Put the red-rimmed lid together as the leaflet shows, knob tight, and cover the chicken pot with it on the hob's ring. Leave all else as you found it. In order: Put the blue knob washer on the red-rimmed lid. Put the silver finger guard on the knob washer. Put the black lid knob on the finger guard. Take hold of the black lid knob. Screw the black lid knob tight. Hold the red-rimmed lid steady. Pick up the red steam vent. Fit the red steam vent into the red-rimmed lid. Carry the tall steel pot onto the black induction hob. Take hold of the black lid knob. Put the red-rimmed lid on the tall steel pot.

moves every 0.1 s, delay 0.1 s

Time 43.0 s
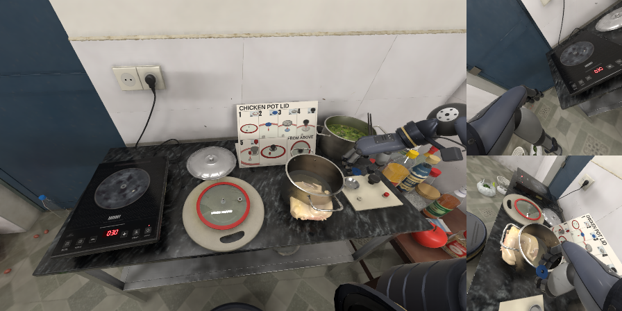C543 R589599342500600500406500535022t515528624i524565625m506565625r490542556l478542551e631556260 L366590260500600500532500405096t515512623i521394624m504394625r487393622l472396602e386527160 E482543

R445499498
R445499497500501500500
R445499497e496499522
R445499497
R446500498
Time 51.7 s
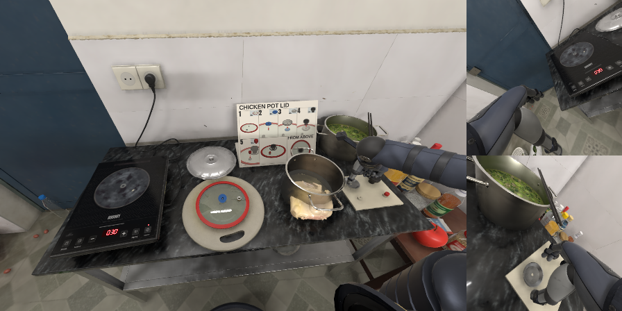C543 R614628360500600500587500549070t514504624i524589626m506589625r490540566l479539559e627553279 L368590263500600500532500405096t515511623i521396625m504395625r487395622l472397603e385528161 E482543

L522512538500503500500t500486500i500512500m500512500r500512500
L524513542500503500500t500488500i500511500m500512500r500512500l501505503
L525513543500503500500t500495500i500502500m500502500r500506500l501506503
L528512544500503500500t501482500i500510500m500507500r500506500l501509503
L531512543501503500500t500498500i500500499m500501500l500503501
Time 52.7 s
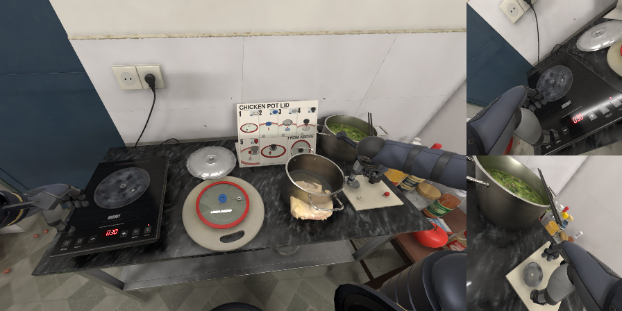C543 R614628360500600500587500549070t514504624i524589626m506589625r490540566l479539559e627553279 L400603307500600499520499402059t515490625i521416625m504416625r488415622l473413609e361568217 E482543

L546507530500503500500
L545507529501503500500
L545507528501504500500
L545507527500503500500
L546507526500503500500e526512547
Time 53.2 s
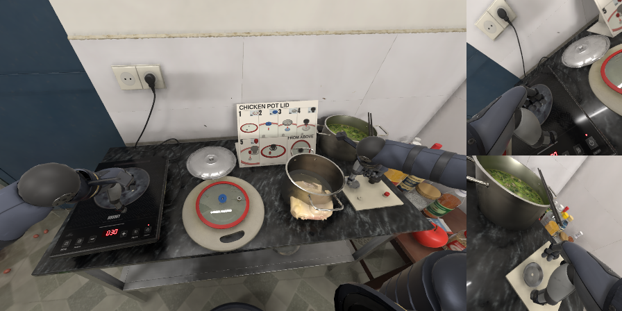C543 R614628360500600500587500549070t514504624i524589626m506589625r490540566l479539559e627553279 L424607323500600499515499401059t515490625i521416625m504416625r488415622l473413609e371581246 E482543

L546507526501503500500
L545506525501504500500
L547505521500503500500
L549506517500503500500
L550506513501503500500
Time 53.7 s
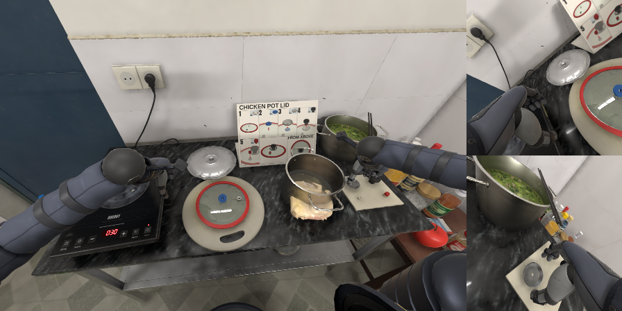C543 R614627360500600500587500549070t514504624i524589626m506589625r490540566l479539559e627553279 L450610336500600499509499400059t515490625i521416625m504416625r488415622l473413609e388586267 E482543

L550506511501503500500e534503528
L551505509500503500500
L551505507500503500500
L547507505501504500500
L542509504501504500500
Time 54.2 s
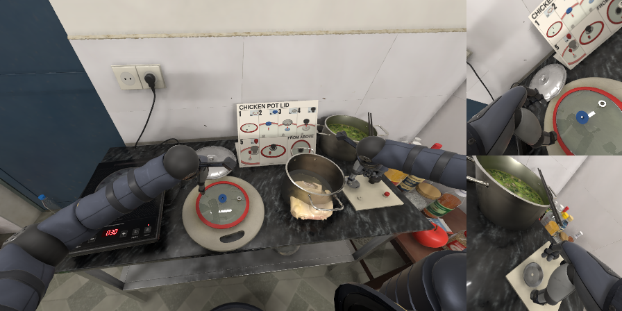C543 R614628360500600500587500549070t514504624i524589626m506589625r490540566l479539559e627553279 L476613341499600500503500400059t515490625i521416625m504416625r488415622l473413609e407588281 E482543

L534512503500503499500
L526513502500503499500
L515514501
L507514500e503503499
L502509500
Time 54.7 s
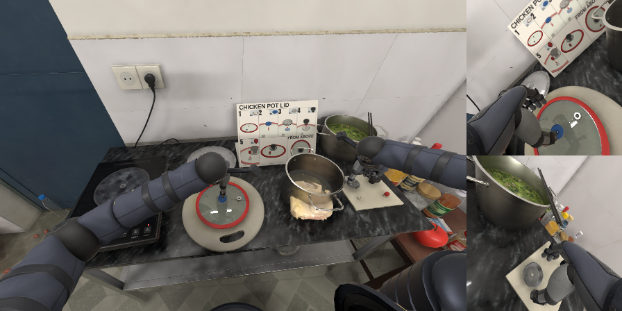C543 R614628360500600500587500549070t514504624i524589626m506589625r490540566l479539559e627553279 L488620342500600499499499400059t515490625i521416625m504416625r488415622l473413609e416590284 E482543

hold
hold
R500500500
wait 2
L498504502
L496509505
L496509506
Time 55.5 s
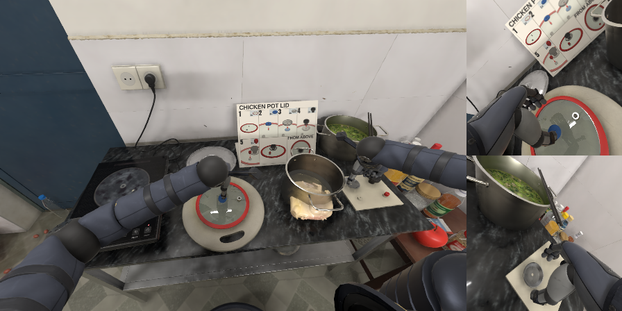C543 R614628360500600500587500549070t514504624i524589626m506589625r490540566l479539559e627553279 L488622343500600500499500400059t515490625i521416625m504416625r488415622l473413609e416591283 E482543

L496506506
L497503506
L497503506
L497502506
L497502505
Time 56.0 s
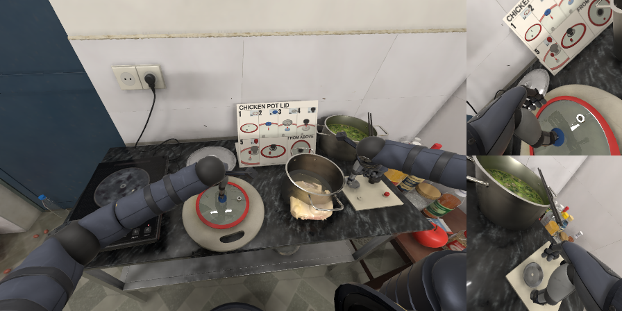C543 R614628360500600500587500549070t514504624i524589626m506589625r490540566l479539559e627553279 L486625346500600500499500400059t515490625i521416625m504416625r488415622l473413609e416592283 E482543

L498502505
L498503504
L499503502
L499501501
L499497501
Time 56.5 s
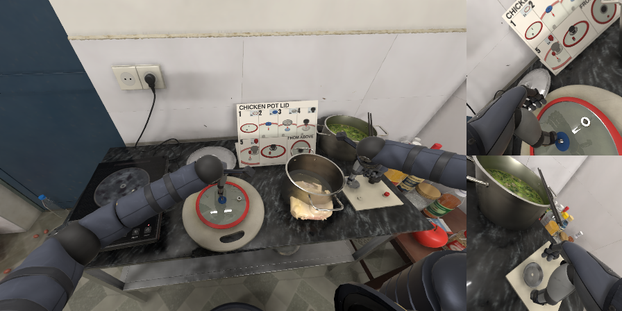C543 R614628360500600500587500549070t514504624i524589626m506589625r490540566l479539559e627553279 L485627348500600500499500400059t515490625i521416625m504416625r488415622l473413609e416592283 E482543

L499493501
L499489501
L500488501
L500492500
hold
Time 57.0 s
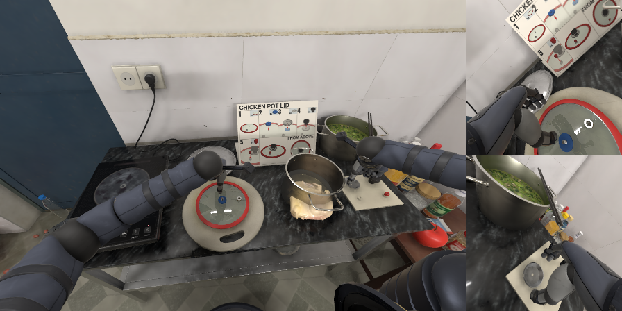C543 R614628360500600500587500549070t514504624i524589626m506589625r490540566l479539559e627553279 L485622349500600500499500400059t515490625i521416625m504416625r488415622l473413609e416590284 E482543

hold
hold
hold
R500506501 L494491497500502500500
R500512502 L487483494500505500500
R500515502 L476481488500510500500
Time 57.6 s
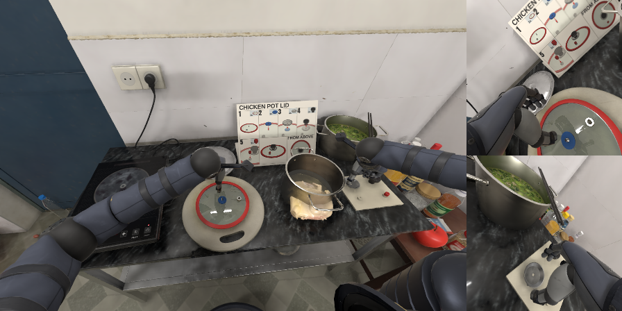C543 R614630361500600500587500549070t514504624i524589626m506589625r490540566l479539559e626554280 L482619347500600500495500400059t515490625i521416625m504416625r488415622l473413609e412589283 E482543

R499515501 L467483482500514500500e459491484
R499513500 L459484479500517500500e451489477
R500509500 L454485478500517500500
R500505500 L452487478499517500500
L452489477499517500500
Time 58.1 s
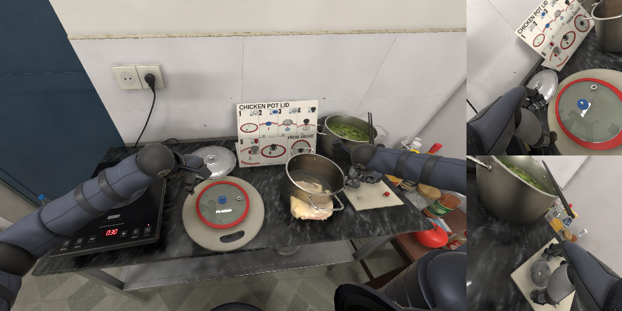C543 R614636361500600500587500549070t514504624i524589626m506589625r490540566l479539559e625554283 L461610337500600500467500406059t515490625i521416625m504416625r488415622l473413609e389584269 E482543

L453489476499517500500
L453488474500517500500
L453488474500517500500
L453489476499517500500
L456489478499517500500
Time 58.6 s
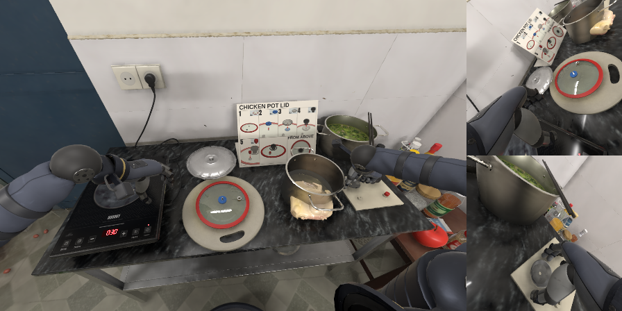C543 R614636361500600500587500549070t514504624i524589626m506589625r490540566l479539559e625554283 L439605324499600501441500419059t515490625i521416625m504416625r488415622l473413609e373578251 E482543

L460489479499517499500
L465491482499517499500
L470492485499516500500
L476494488499512500500
L482495490500508500500
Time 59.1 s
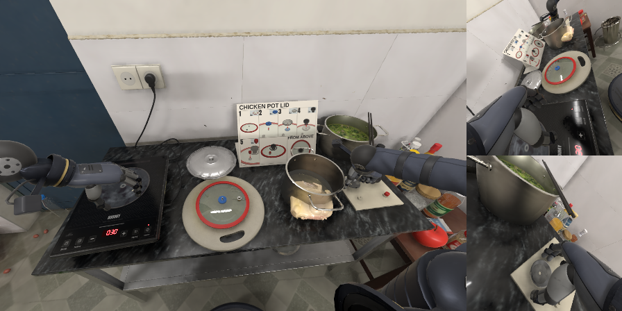C543 R614636361500600500587500549070t514504624i524589626m506589625r490540566l479539559e625554283 L419599314500600500419500441059t515490625i521416625m504416625r488415622l473413609e364572233 E482543

L490497494
L496499498
hold
hold
hold
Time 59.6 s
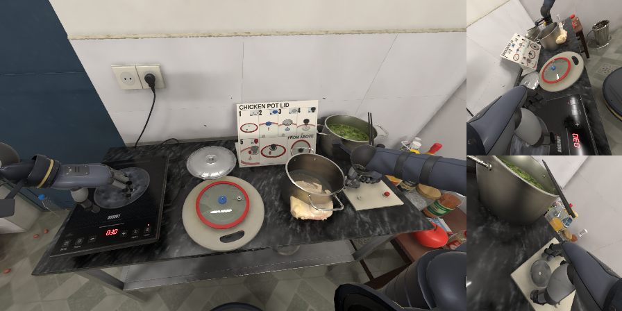C543 R614636361500600500587500549070t514504624i524589626m506589625r490540566l479539559e625554283 L416599312500600500417500444059t515490625i521416625m504416625r488415622l473413609e364571231 E482543

hold
Rt501510500i500493500m500492500
Rt501513500i500489500m500488500
Ri500489500m500488500
Rt500503500i499500500m500499500
Rt500507499i499500499m500499499r500500498l500500499
Rt500513499i499498500m500496499r500500497l500500497
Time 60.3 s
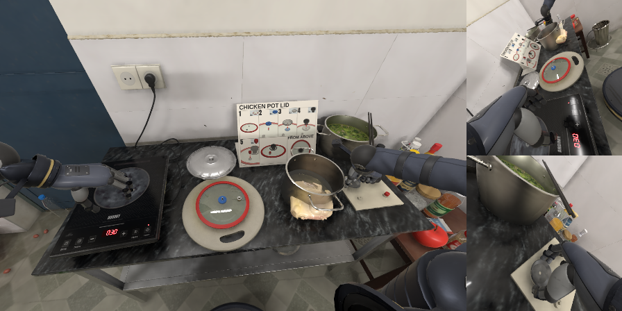C543 R614636361500600500587500549053t515513624i524581626m506581626r490540566l479539559e625554283 L416599312500600500417500444059t515490625i521416625m504416625r488415622l473413609e364571231 E482543

R500499500t500513499i500495500m500494499l501500497
R500496500t500514498i500492499m500491498r500500497
R500490500i500491499m500490498r500500497l501501498
R500485499m500490498l500500498
R500482500t501514498i499493499r500500497l500500498
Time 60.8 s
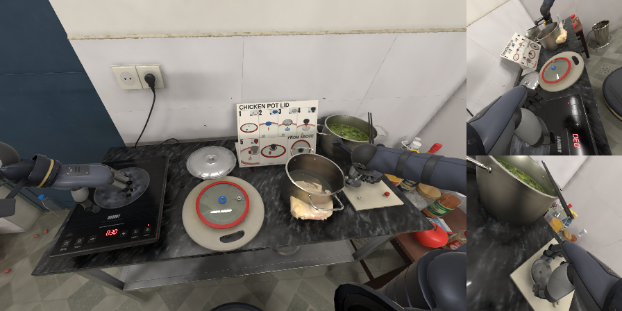C543 R614633361500600500587500549050t515515624i524580625m506581625r490540562l479540555e626554281 L416599312500600500417500444059t515490625i521416625m504416625r488415622l473413609e364571231 E482543

R500481500t501515498r500500497l500500498
R500482501
R500486500i499494500m500492499r500501497l500501498
R500492500
R500497500
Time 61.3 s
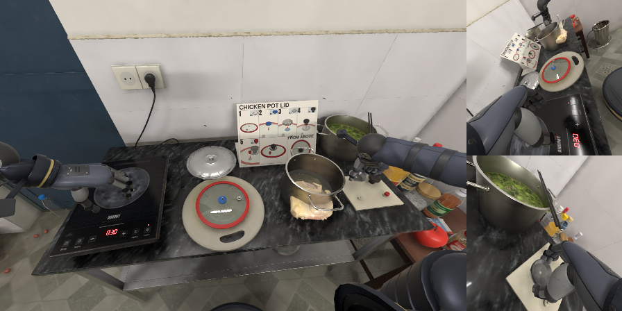C543 R614625361500600500587500549050t515515624i524580625m506580625r490540558l479540553e627553279 L416599312500600500417500444059t515490625i521416625m504416625r488415622l473413609e364571231 E482543

Rr499501499l500501499
hold
hold
R493488498500498500500r500501499
R484477496500496500500
R475467494500494500500
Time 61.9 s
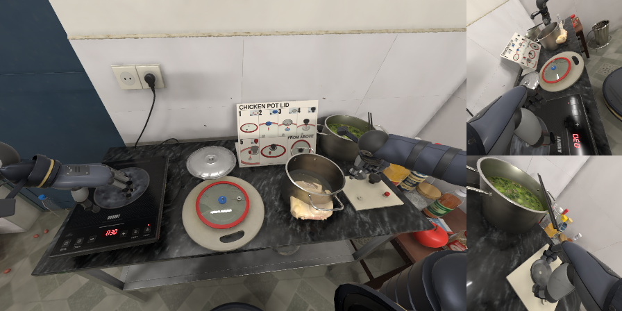C543 R611620360500600500586500551050t515515624i524580626m506580625r490542556l478541551e627553277 L416599312500600500417500444059t515490625i521416625m504416625r488415622l473413609e364571231 E482543

R469463494500493500500
R465460494500492500500
R463460495499492500500
R462461495499492500500
R462462494500492500500
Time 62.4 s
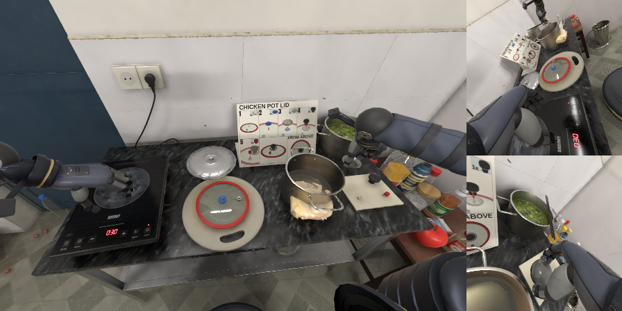C543 R595601357500600500579500561050t515515624i524580626m506580625r490542556l478541551e627552278 L416599312500600500417500444059t515490625i521416625m504416625r488415622l473413609e364571232 E482543

R460463493500492500500
R457465492499492500500
R454472492499492500500e487488527 Le500499500
R451478492500492501500
R450484491500492501500
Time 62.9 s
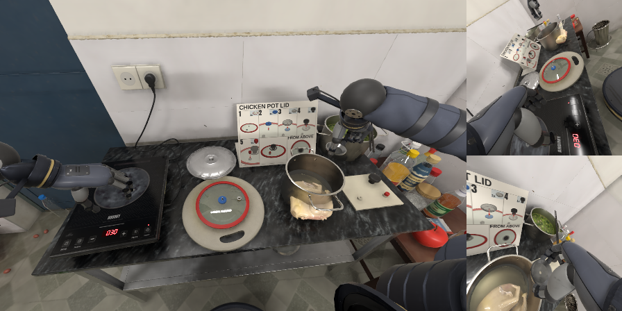C543 R569582352500600501568499574050t515515624i524580626m506580625r490542556l478541551e621548292 L416599312500600500417500444059t515490625i521416625m504416625r488415622l473413609e364571231 E482543

R449491490499492500500
R448496491499492500500
R446499491500492500500e470486535
R446503492500492500500e468483533
R447507492500491501500e466477528
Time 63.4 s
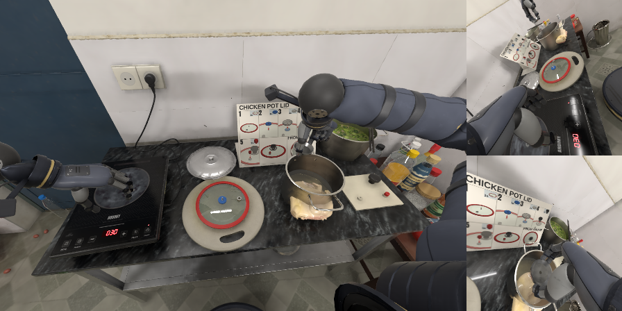C543 R541580347501600501556499583050t515515624i524580626m506580625r490542556l478541551e605540311 L416599312500600500417500444059t515490625i521416625m504416625r488415622l473413609e364571231 E482543

R448513491499492501500e464472525
R450517490500492500500e459477525
R452523490500492500500e458490525
R453529491500492501500e458501524
R456534492500492501500
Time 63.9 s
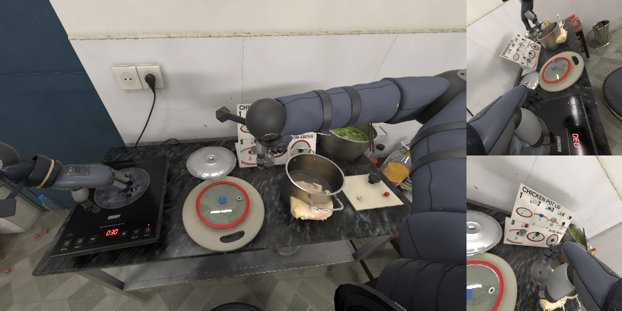C543 R514591342501600500543499590050t515515624i524580626m506580625r490542556l478541551e583532324 L416599312500600500417500444059t515490625i521416625m504416625r488415622l473413609e364571232 E482543

R459536492500492500500
R461537491500492500500
R462536492500492501500
R466534493500492501500
R471531495500492501500e472515507
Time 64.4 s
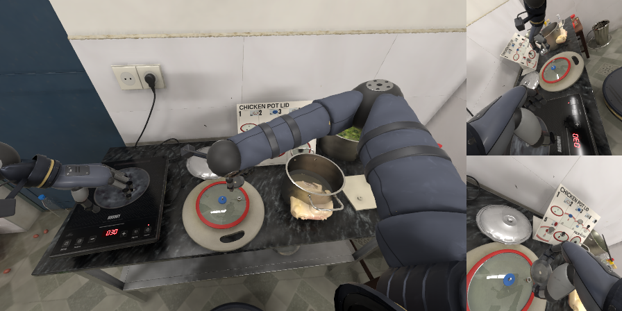C543 R494611337501600500529500596050t515515624i524580626m506580625r490542556l478541551e561542332 L416599312500600500417500444059t515490625i521416625m504416625r488415622l473413609e364571231 E482543

R479527496500492501500e480512504
R486524497500493500500e488512503
R492520498500495500500e493511502
R496515499
R498509500
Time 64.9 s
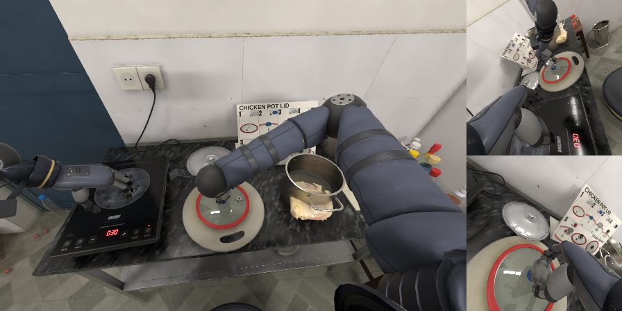C543 R486623336500600500519500598050t515515624i524580626m506580625r490542556l478541551e554548334 L416599312500600500417500444059t515490625i521416625m504416625r488415622l473413609e364572231 E482543

R500503500
hold
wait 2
R500501499
R499503499
R499506500
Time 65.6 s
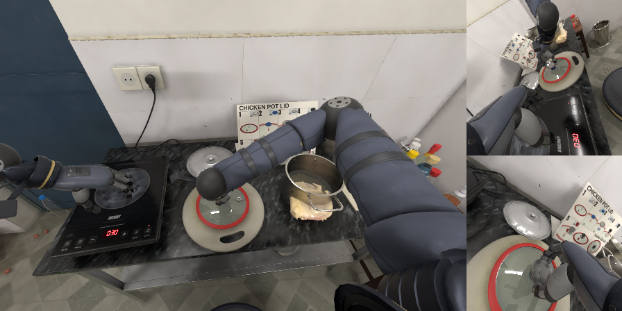C543 R486625336500600500519500598050t515515624i524580626m506580625r490542556l478541551e553549334 L416599312500600500417500444059t515490625i521416625m504416625r488415622l473413609e364572231 E482543

R500507501
R500508500
R500508500
R500506500
R500504500
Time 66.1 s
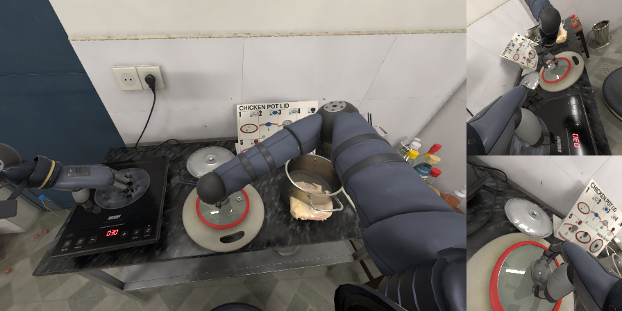C543 R486629336500600500519500598050t515515624i524580626m506580625r490542556l478541551e553552334 L416599312500600500417500444059t515490625i521416625m504416625r488415622l473413609e364572231 E482543

hold
hold
hold
Rt501508499i500497499m500496499
R500498500t500499500i500499500m500499500
Rt500498500i500502500m500502500
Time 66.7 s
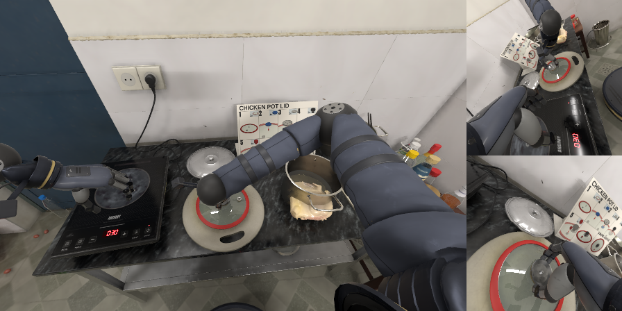C543 R486629336500600500519500598051t515514624i524580625m506581625r490542556l478541551e553552334 L416599312500600500417500444059t515490625i521416625m504416625r488415622l473413609e364572231 E482543

R500497499t500497500i500503500m500503500
R503490500t500497500i500504500m500504500
R509481501500501500500t500493500i500507500m500507500r500499502l500499502e512486499
R521473504500504500500i500505500m500505500r500497503l501497503e523480497
R531469505500508500500r500499506l500498505e533480495
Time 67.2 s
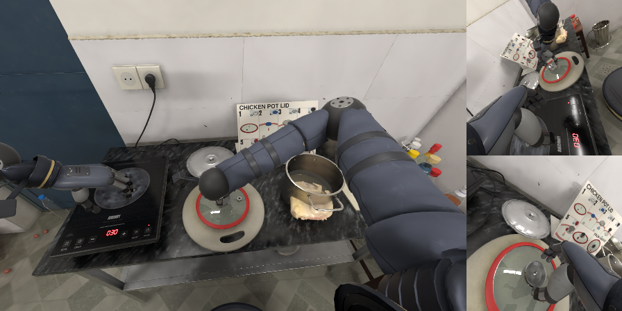C543 R490621337500600500521500598066t515507624i524587626m506588625r490541558l478540553e558546333 L416599312500600500417500444059t515490625i521416625m504416625r488415622l473413609e364571231 E482543

R539468506500510500500r500499504l500499503e537482491
R544470507500511500500r500500503l500500502e543484488
R546470508500511500500r500500502l501500502e547486484
R547471509500511500500r500500502e546487480
R550476509499511499500r500500502e546492477
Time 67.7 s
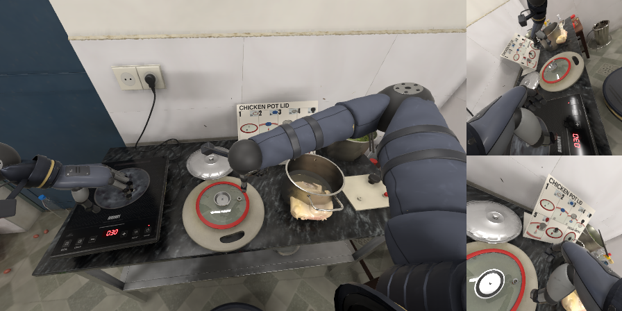C543 R511606340499600501538500592068t515505624i524588625m506588625r490540563l479539557e576540328 L416599312500600500417500444059t515490625i521416625m504416625r488415622l473413609e364571231 E482543

R552480509499511499500r500500502l500500502e548495473
R553485509500511500500r500500502
R553490509500511499500r500500502
R554493509500511499500
R554496509500511499500
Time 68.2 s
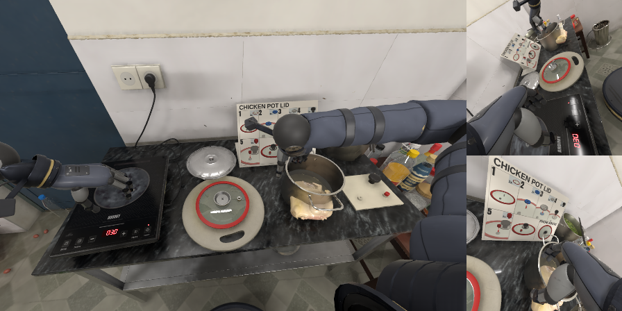C543 R542597346500600500558500581068t515505624i524588625m506588625r490540566l479539559e606540310 L416599312500600500417500444059t515490625i521416625m504416625r488415622l473413609e364571231 E482543

R554499509500511500500
R554500509500511500500
R555501509500511499500
R555501510501511499500
R555501511501511499500
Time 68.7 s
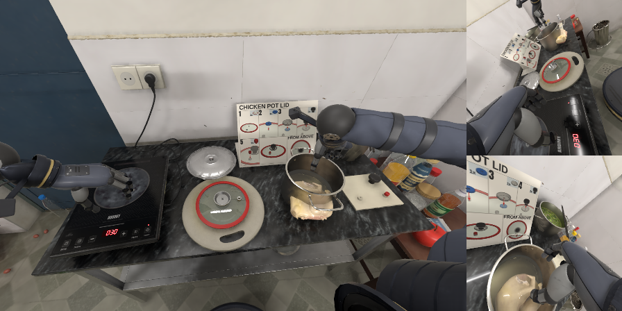C543 R571597352500600500573500568068t515505624i524588625m506588625r490540566l479539559e621548291 L416599312500600500417500444059t515490625i521416625m504416625r488415622l473413609e364571231 E482543

R555503511500510499500
R555507510500510500500
R554510508500511500500
R552514508501511499500
R551518508501511499500
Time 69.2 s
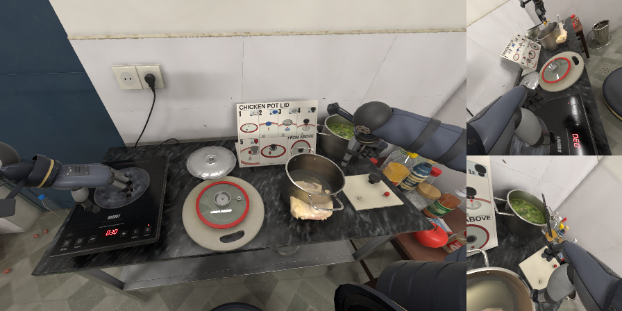C543 R600601357500600500585500552068t515505624i524588625m506588625r490540566l479539559e627553279 L416599312500600500417500444059t515490625i521416625m504416625r488415622l473413609e364571231 E482543

R550522508500511500500
R549524508500511500500e501505495
R547525508501511499500 Le500497501
R543525507501511499500e498500503
R536523506501511500500e497499507
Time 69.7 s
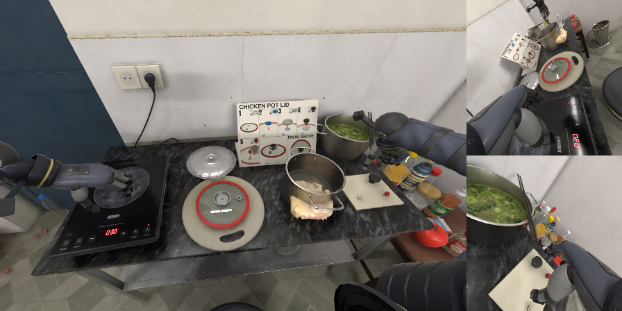C543 R626614362500600500594500534068t515505624i524588625m506588625r490540566l479539559e628554277 L416598312500600501417500444059t515490625i521416625m504416625r488415622l473413609e363571231 E482543

R529521505500511500500
R520519504500508499500
R513518502500506499500
R507510501
hold
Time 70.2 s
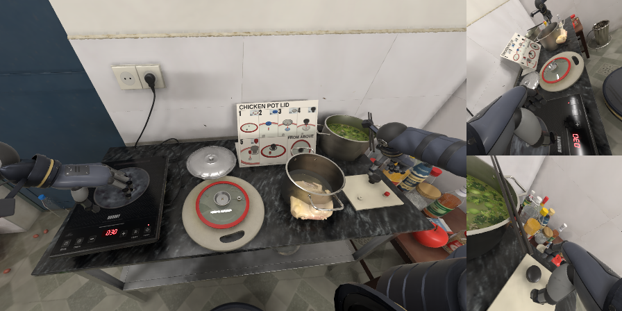C543 R636624363500600499598500521068t515505624i524588625m506588625r490540566l479539559e626554281 L416598312500600500417500444059t515490625i521416625m504416625r488415622l473413609e363571231 E482543

hold
hold
hold
R500506500t500505500i500496500m500496500
R501511501t500506500i500495500m500495500
R501514501i500495500m500495500
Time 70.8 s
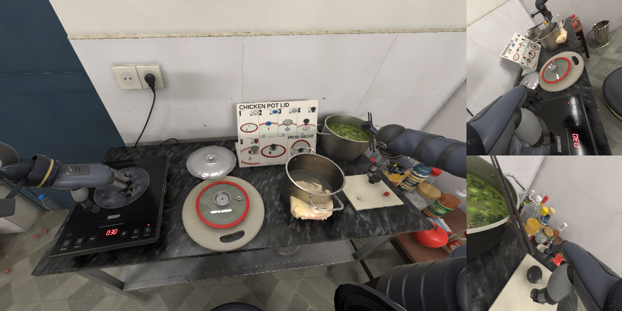C543 R637626364500600500598500521061t515509624i524585625m506585625r490540566l479539559e626554282 L416598312500600500417500444059t515490625i521416625m504416625r488415622l473413609e364571231 E482543

R500514500t500503500i500499500m500499500
R500512500t500508500i500496500m500496500r500500498l500500499
R500509500t500502500i500498500m500498500r499500500l501500500
R500505499t500499500i500499500m500499500r500500501l500500501
Ri500501500r500500501
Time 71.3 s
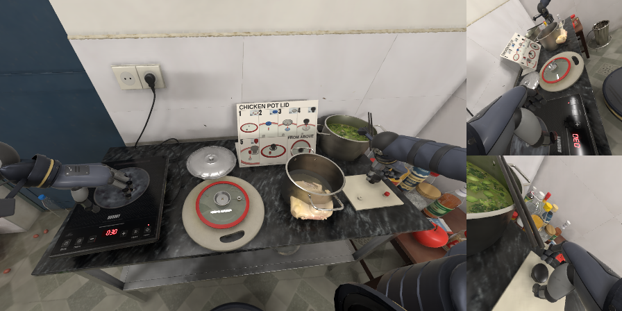C543 R637631364500600500598500521052t515515624i524581625m506581625r490540565l479539559e625554284 L416598312500600500417500444059t515490625i521416625m504416625r488415622l473413609e364571231 E482543

hold
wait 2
Rt500509500i500491500m500491500
Rt500512500i500488500m500488500
Rt500512500i500488500m500488500
Rt500509500i500494500m500495500
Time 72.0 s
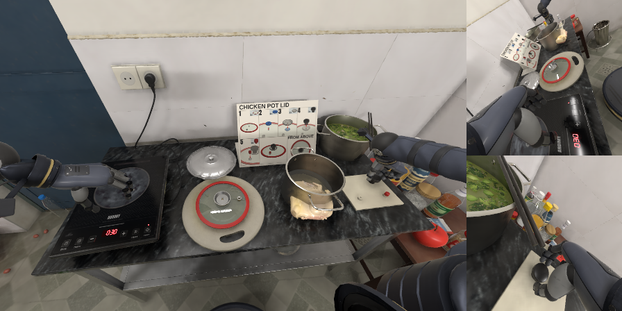C543 R637631364500600500598500521035t515521624i524572626m506571626r490540566l478539560e625554284 L416598312500600500417500444059t515490625i521416625m504416625r488415622l473413609e364571231 E482543

Rt500498500i500499500m500498500
Rt501506499i499495499m500496499r500500499l501500499
Rt502515496i499491498m500492497r500500497l501500497
Rt502523494i498489497m500490496
R500498500r500500497l501500497
R500496501t502523494i498487497m500489497r500500497l501501497
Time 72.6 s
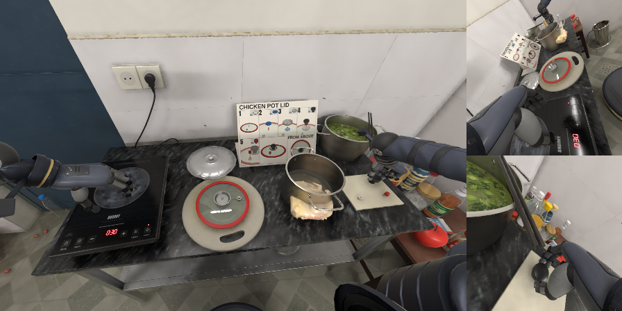C543 R637631364500600500598500521031t515523624i524570625m506569625r490540564l479539557e625554284 L416598312500600500417500444059t515490625i521416625m504416625r488415622l473413609e363571231 E482543

R500491501
R500485500r500500497l500500498
R500481500r500500497l500500498
R500480500
R500483500
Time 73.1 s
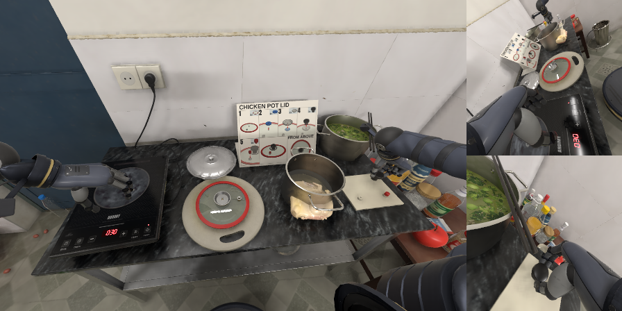C543 R637626364500600500598500521031t515523624i524569626m506568625r490540560l479539554e626554282 L416598312500600500417500444059t515490625i521416625m504416625r488415622l473413609e363571231 E482543

R500487501r500501498l500501498
R500492500
R500496500
Rr499501499l500501499
hold
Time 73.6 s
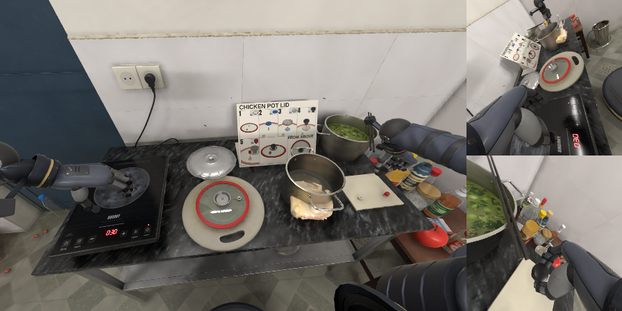C543 R637620364500600500598500521031t515522624i524569626m506568625r490541557l479541551e626553281 L416598312500600500417500444059t515490625i521416625m504416625r488415622l473413609e363571231 E482543

hold
R500487500500496500500t501523493r500502499
R501471500500492500500
R500458499500487500500
R497451498500484500500
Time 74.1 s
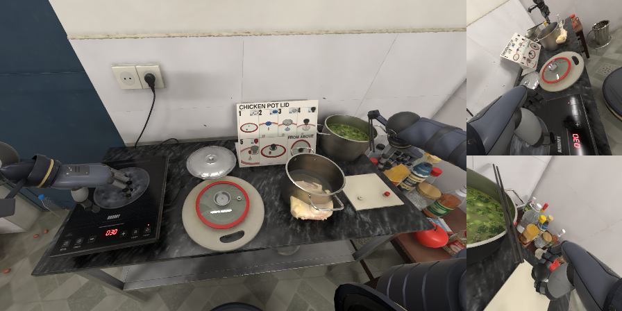C543 R637612364500600500596500529031t515523624i524569626m506569626r490543556l478541551e627554278 L416598312500600500417500444059t515490625i521416625m504416625r488415622l473413609e363571231 E482543

R488449497500483500500e503506485
R477453496500483500500e502506490
R464466494500483500500e501504494
R454479491500483500500
R448490490500483500500
